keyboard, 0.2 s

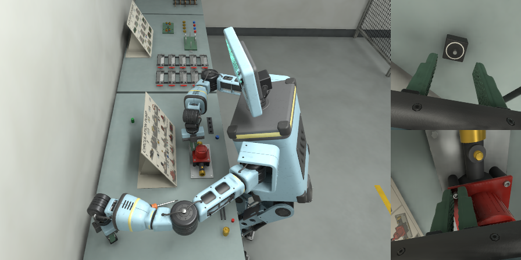R 44 1195 1071, 10 99 -9, 99 -9 13, 8. L -300 1196 590, 1 100 0, 61 -1 -79, 50. Base. Camera 1260, 3 70 71, 100 -4 0

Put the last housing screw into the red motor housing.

R> r4 k1 q1 l1 z5
